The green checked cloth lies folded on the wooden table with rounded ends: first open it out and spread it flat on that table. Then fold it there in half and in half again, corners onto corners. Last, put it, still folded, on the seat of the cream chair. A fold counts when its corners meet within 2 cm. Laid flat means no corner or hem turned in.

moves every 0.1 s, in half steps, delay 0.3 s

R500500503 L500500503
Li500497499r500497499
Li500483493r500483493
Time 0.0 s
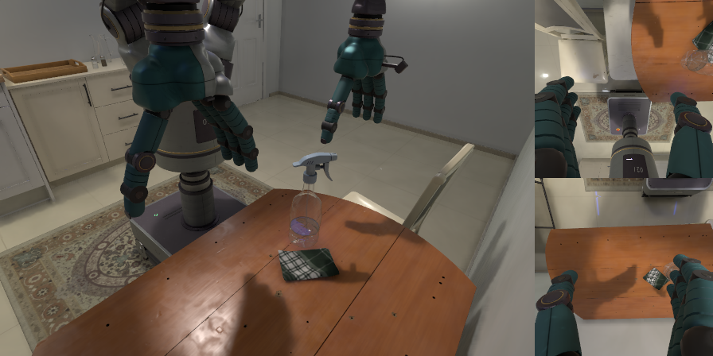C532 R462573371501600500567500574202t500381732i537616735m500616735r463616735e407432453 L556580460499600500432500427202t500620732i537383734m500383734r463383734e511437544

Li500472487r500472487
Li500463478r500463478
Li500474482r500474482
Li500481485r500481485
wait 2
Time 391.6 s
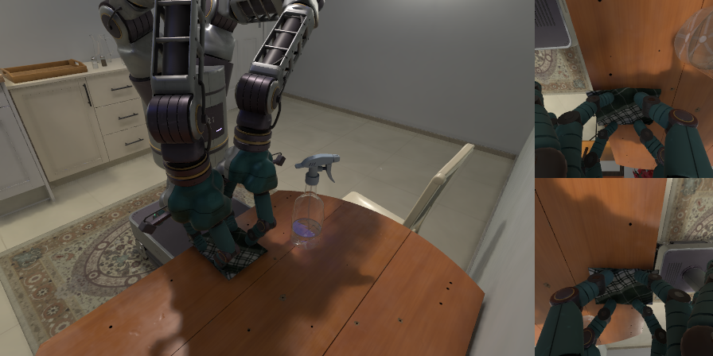C532 R464631380507599512428497569044t500462731i537665706m500535734r463664707e450466448 L481631400489599491569501427043t500537732i537336707m500466734r463339709e520504507

Rt500505499i500490508m500491498r500493506
Rt500507499i500490508m500489497r500490508 L500504503
R500502503t500505499i500490508m500494498r500490508
Rt500496501i500508493m500508502r500506494
Rt500494502i500510492
Rt500493502
Rt500494502r500504497 Lt500501501
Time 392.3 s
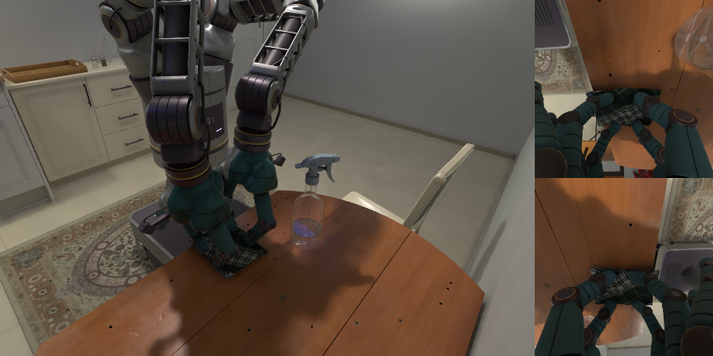C532 R464631380507599512428497569031t500467730i537655714m500527732r463655714e450466447 L481631400489599491569501427043t500537731i537336707m500466734r463339709e520504507

hold
R500504503t500495501
Rt500496501 L500504503
hold
hold
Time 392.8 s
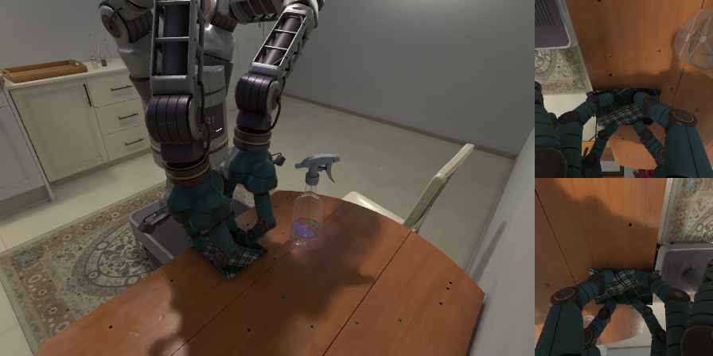C532 R464631380507599512427497569044t500462732i537664706m500534734r463665706e450466447 L481631400489599490569501427043t500537732i537336707m500466734r463339709e520504507

R501504501501500501500 L500504503503500503500
Rt500501501m500498500 L500504503504500504500t500498500m500502500r500497497
Rt500504500m500496500 Lt500495500m500504500
Rt500505500m500496500 Lm500504500
R499504504t500505500m500496500 Lt500495500m500504500
Rt500505500m500496500 Lt500495500m500504500
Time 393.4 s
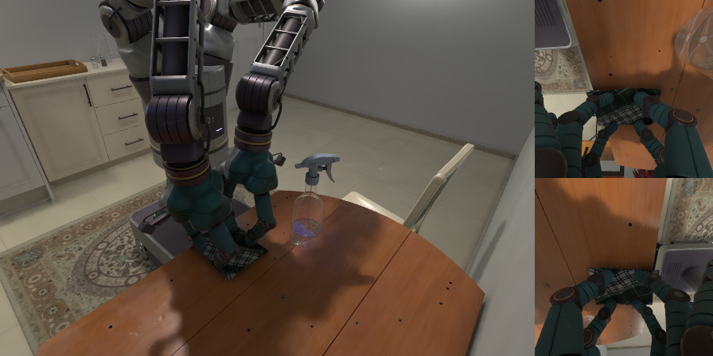C532 R464631380507599512428497569042t500463732i537664706m500534734r463664706e450466447 L481631400488599492569502427042t500537732i537336707m500466734r463339710e520505507

Rt500505500m500496500 Lt500495500m500504500
Rt500505500m500496500 Lt500495500m500504500
Rt500504500m500496500 Lt500496500m500504500
Rt500504500m500496500 Lt500496500m500504500
Rt500504500m500496500 Lt500496500m500504500
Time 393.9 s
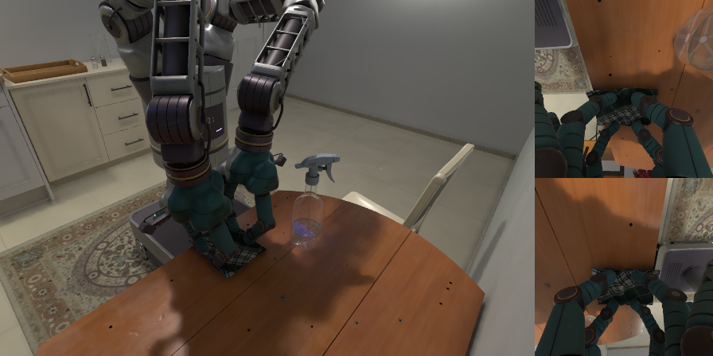C532 R464631380507599512427497569028t500471732i537664706m500527734r463664706e450466447 L481631400488599492569503427027t500529732i537336707m500473734r463340710e520505507

Rt500504500m500496500 Lt500496500m500504500
Rt500504500m500496500 Lt500496500m500504500
Rt500504500m500496500 Lt500496500m500504500
Rm500496500 Lm500504500
Rt500503500m500496500 Lt500497500m500504500
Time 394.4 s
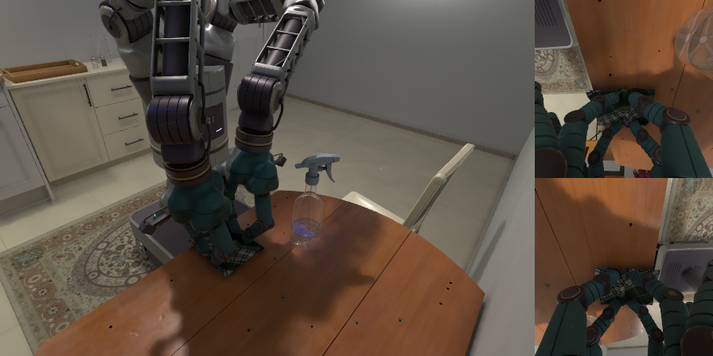C532 R464631380507599512427497569017t500476731i537664706m500521734r463664706e450466447 L481631400487599492569503427017t500524731i537336707m500479734r463340710e520505507

Rt500503501m500496500 Lt500497500m500504500
Rt500503501m500495500 Lt500497501m500504500
Rt500504500m500495500 Lt500497501m500505500
Rt500505500m500495500 Lt500497501m500505500
Rm500495500 Lt500496500m500505500
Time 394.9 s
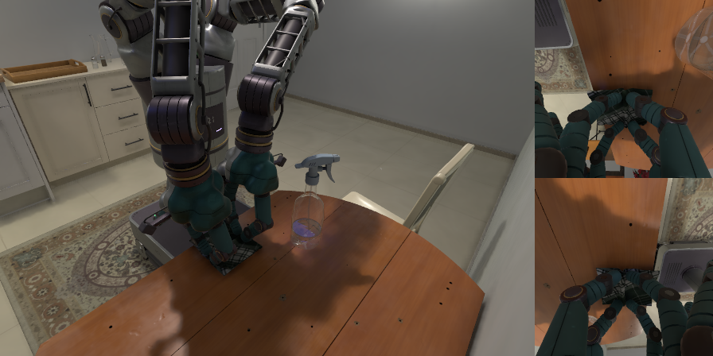C532 R464631380507599512427497569007t500481732i537664706m500515734r463664706e450466447 L481631400487599492569503427006t500519731i537336707m500484734r463340710e520505507

Rt500504500m500495500 Lt500495500m500505500
Rt500499500m500493499 Lt500499500m500506500
Rt500504498i500499501m500493497r500499501 Lm500503499
Rt500509496i500495504m500486493r500492507 Lt500493497i500503503m500511495r500498498
Rt500514494i500490509m500480490r500490508 Lt500488496i500510508m500517492r500503502
Rt500515494i500490508m500479490r500490508 Lt500485494i500510508m500522489r500508506
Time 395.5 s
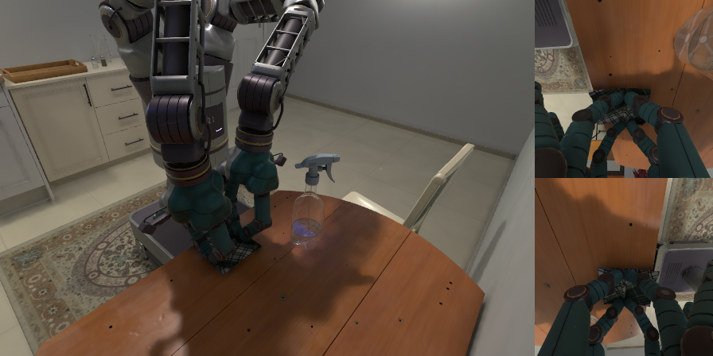C532 R464631380507599512427497569000t500483732i537664707m500511736r463664707e450466447 L481631400487599492569503427000t500516732i537336707m500489736r463340711e520505507

Ri500490508r500490508 Li500510508m500522490r500509507
Ri500490508r500490507 Li500510507r500506504
Ri500489507r500489507 Li500510507r500503502
Ri500490507r500489507 Li500511507r500501500
Ri500492505r500489506 Li500511507r500498499
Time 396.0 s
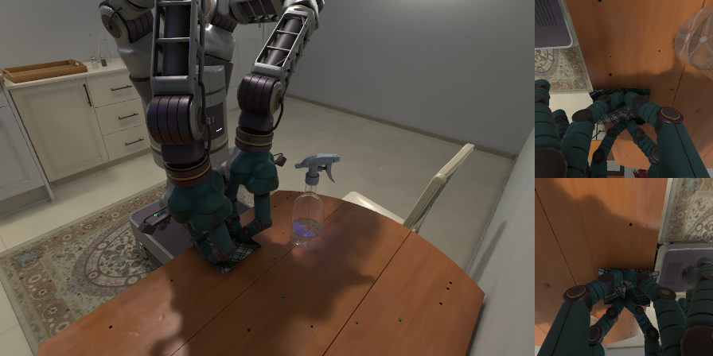C532 R464631380507599512427497569000t500484732i537650718m500511735r463649719e450466447 L481631400487599492569503427000t500515732i537349718m500489736r463356723e520505507

Ri500491505r500489506 Li500511506
Rt500512495i500496502m500482491r500496502 L500506503t500488495i500504503m500519491
R501504501t500504497i500511493m500493495r500512493 L501506501t500497497i500489493m500507495r500493495
R503504500t500495499i500520486m500506498r500526483 L503506500t500506499i500479486m500494498r500485489
R504502499t500492500i500519487m500510499r500525483 Lt500510500i500479485m500490499r500485489
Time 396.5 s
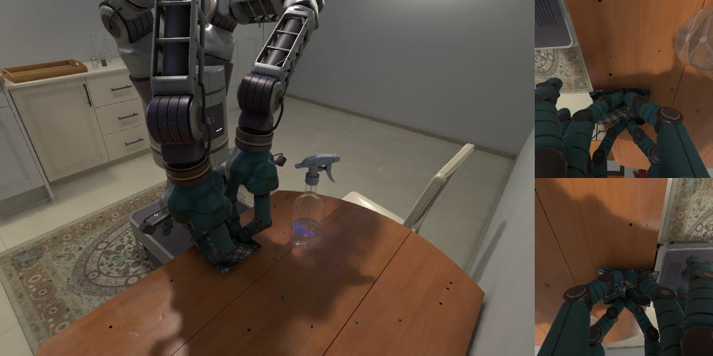C532 R464631380507599512427497569000t500483732i537635728m500511735r463633728e450466447 L481631400487599492569503427000t500515732i537365727m500489736r463360725e520505507

R504502499t500490502i500516487m500511501r500517487 L504502499t500511501i500482486m500489500r500487490
R503500497500500500500t500491502i500511491m500507501r500508493 L504502499t500511502m500493501
R503502497t500493502m500502501 L506502497t500509502m500498500r500494495
R503502497 L504504499r500493494
R504504499t500495501 L503504500t500504501m500501500r500490491
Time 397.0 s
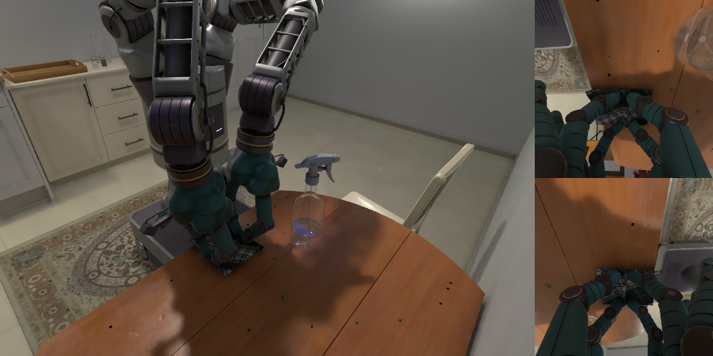C532 R465631379507599513427496569016t500477731i537662709m500522734r463663708e451467447 L482631399487599492569503427017t500523731i537337708m500478734r463347716e519506506

L501504501t500498499i500503503m500506498r500494494
R501500501 L501502501t500493498i500508507m500512496r500500499
R500496503499500499500 L500496503497500497500t500490497i500510508m500515494r500505504
R499494504497500497500t500490502m500506500 L499492504t500493498i500506505m500508496r500502501
R496494507t500484501m500512500 L494492506t500504500i500498498m500493501r500496497
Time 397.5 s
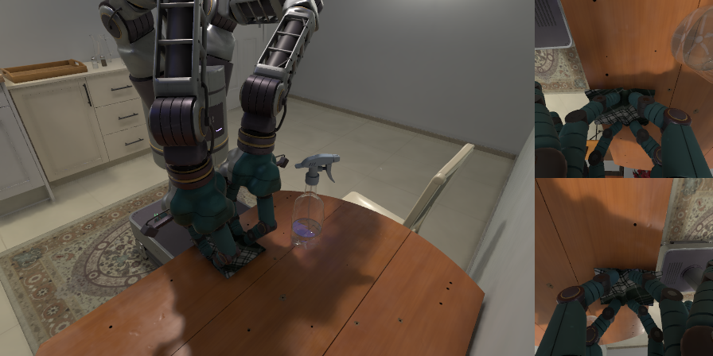C532 R465631378507599513427496569020t500474731i537664707m500522735r463664706e451467447 L482631398487599492569503427012t500524730i537339710m500484732r463345715e519506506

R496496507t500489500 L496496507t500515503i500492493m500479505r500492494
R494498508t500497499 L494500508t500518503i500492493m500477505r500483485
R496498507t500502499 L496498507i500494495r500488490
R494498508 L494498508
R496498507t500502500 L496498507
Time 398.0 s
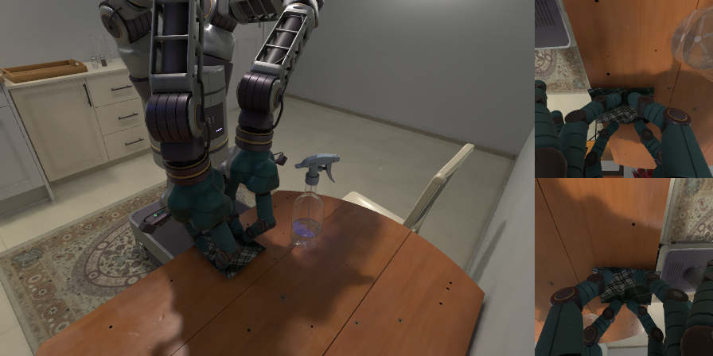C532 R464630379508599511427498569045t500461732i537664707m500533735r463664706e449465448 L481630399489599491569501427027t500529731i537339709m500474733r463343713e519504507

hold
Rt500501500
hold
hold
L500504503
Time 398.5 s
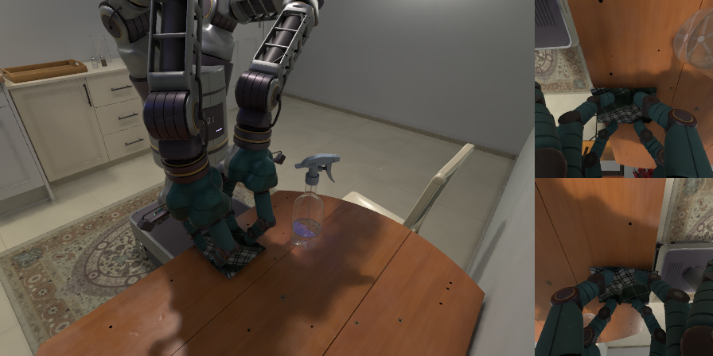C532 R464629380508599511427498569043t500463732i537664707m500534735r463664706e449464448 L481630400489599491569501427041t500536732i537335706m500467734r463336707e520503507

L500508503501498501500
L501510504
L500508503
hold
Lt500503500m500497500
Lt500510500m500491500
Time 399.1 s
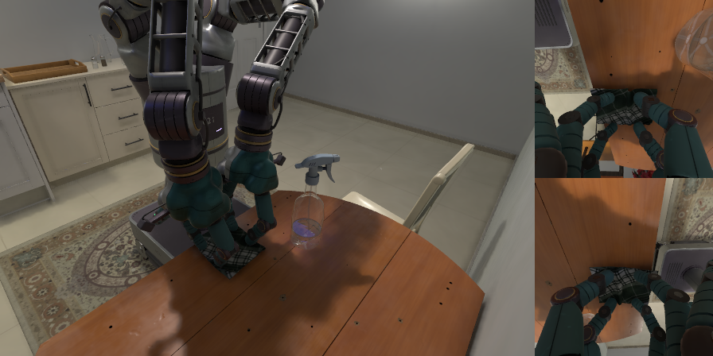C532 R464630380508599511427498569043t500463732i537664707m500534735r463664706e449464448 L481631400488599492569502428041t500536732i537335706m500467734r463336707e520504507

L500504503t500514500m500490500
Lt500514500
Lt500511500
Lt500507501
Lm500501500
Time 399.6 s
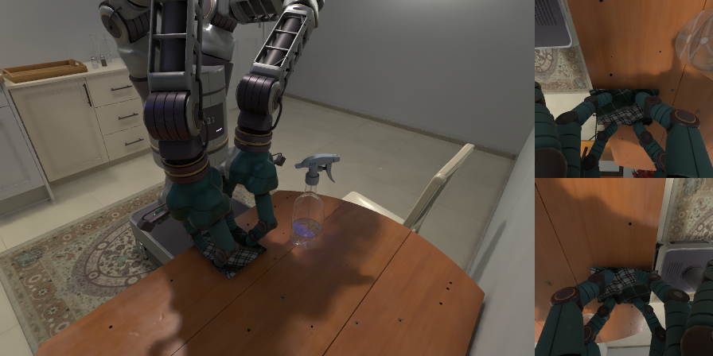C532 R464629380508599511427498569043t500463732i537664707m500534735r463664706e449464448 L481631400488599491569502428058t500545731i537335706m500458734r463336707e519504507

L499500504t500495500i500503502m500508499r500503502
L500498503t500489498i500508507m500515496r500508506
L500494503t500486497i500510508m500518495r500510508
L500490503t500489498i500510508m500511497r500510508
Lt500495500i500510508m500503501r500510507
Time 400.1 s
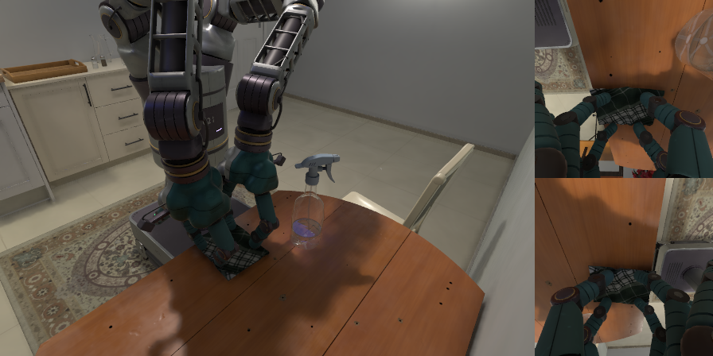C532 R464630380508599511427498569043t500463732i537664707m500534735r463664706e449464448 L481631400488599491569502428055t500547731i537339709m500464733r463340710e519504507

L500496503t500507503i500490492m500482505r500490492
Lm500482504
Lr500488490
hold
Lt500502500
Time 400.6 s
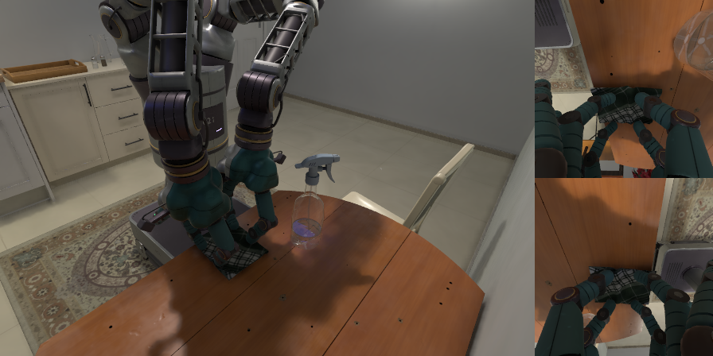C532 R464630380508599511427498569043t500463732i537664707m500534735r463664706e449464448 L481630400488599492569502428057t500544732i537338709m500459734r463338709e520503507

R500502503 L500502503
R500506503503500503500 L500506503
R500508503 L500510503
R501510501 L500512503
R500508503
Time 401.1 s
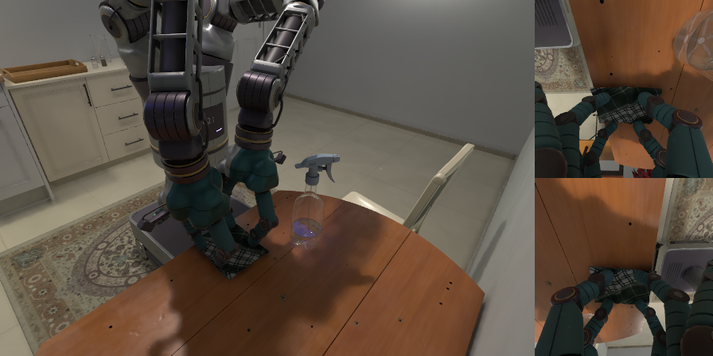C532 R464630380507599513427496569043t500463732i537664707m500534735r463664706e449465448 L481630400488599492569502428062t500546732i537336707m500456735r463336706e520503507

L499506504
R496506501 L496506501
R490504498 L489504497
R482504493 L479504493
R473504487501498501500 L470504487501498501500
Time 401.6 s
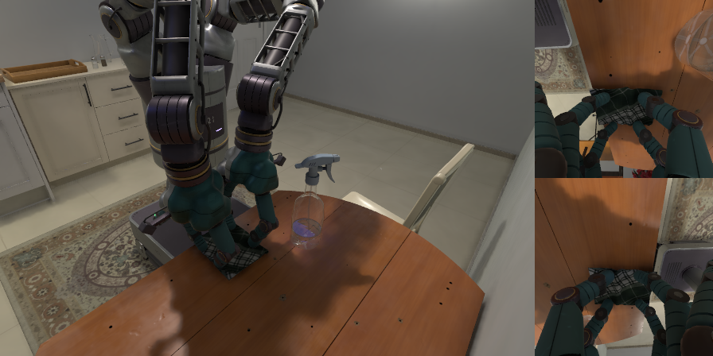C532 R464631380507599512427497569042t500464732i537664707m500534735r463664706e450466447 L481631400488599491569502428061t500546732i537336707m500456735r463336706e519504507

R468504481 L465504484
R464504480500498500500t500499501 L462504481501498501500t500501500
R462504478500498500500 L462506481501498501500
R465504481500496500500t500498501 L461506482501498501500
R471504481 L466506485
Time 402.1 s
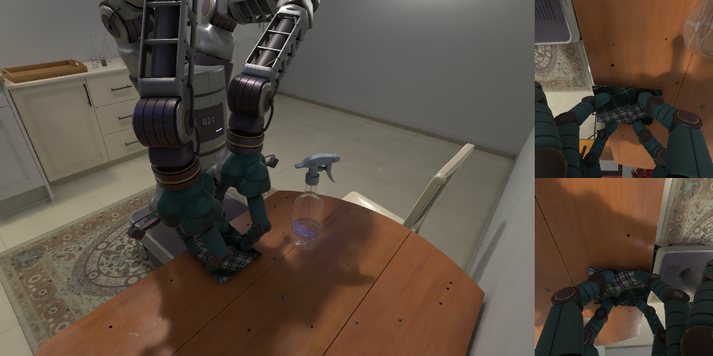C532 R458631376507599513426497568042t500464732i537664707m500534735r463664706e447467444 L475631396488599491571502429061t500546732i537336707m500456735r463336706e514505503

R476504487t500498500 L473506490e482520487
R485504493500500503500 L483504494t500501501
R492500500 L492500500500500503500
R497492503 L497494503
R497482503 L499482504
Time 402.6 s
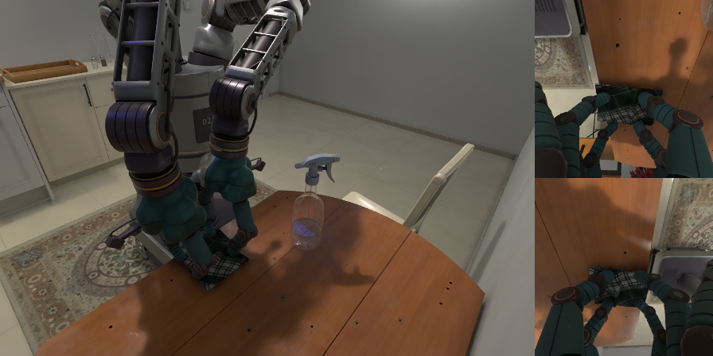C532 R451631372508599513425497566042t500463732i537664707m500534735r463664706e443468441 L468631392489599492571502430062t500547732i537336707m500456735r463336706e508507499

R494472508496500496500t500494500m500505499 L494472508497500497500t500499500m500501500
R484466521489496489500m500507500 L484464518489498489500t500494498i500502501m500508498r500504504
R473464535483494480500m500506500e435418516 L471464531483498480500t500489497i500507506m500515496r500508507
R463462542479494476500e419412517 L461460540478500474500t500498500i500499499m500501500r500499500
R463470542478496471500e398420510 L460468542476500473500t500496500i500502501m500504500r500502501
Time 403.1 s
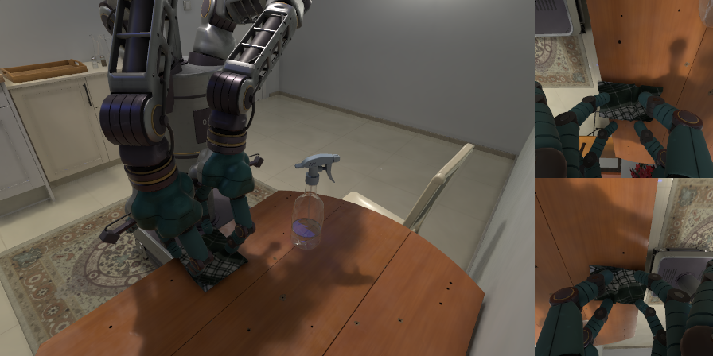C532 R450626372510599509424501565051t500459732i537664707m500538734r463664706e439461443 L467627393491599489572499431059t500546732i537337708m500459734r463337707e509501500

R464482538478498471500e376436495 L464480538478500474500t500503501i500496496m500493502r500495496
R468494534481498474500e369458483 L468494534482500476500t500502501
R473500527483498477500e381478479 L474502525485500479500
R480504522486500480500e400494477 L477506522486500480500
R483508522488500481500e418504479 L481508521488500481500
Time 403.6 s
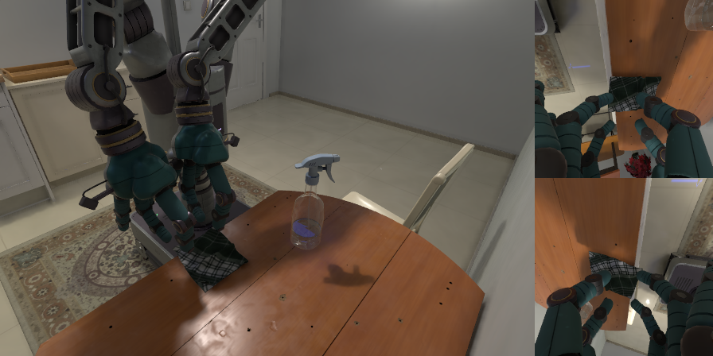C532 R442620381533594489426533558056t500457732i537664707m500541735r463664706e411442444 L458620402515593467568466435054t500543732i537337707m500461734r463335706e498475503

R481510524486500480500e438510479 L479508521488500481500
R480510525485500479500e464518480 L478510524486500480500
R478512524483500477500e483526474 L476512524483500480500
R480520520482500476500e492544463 L476520524481500477500
R479528518481500477500 L479528521482500476500
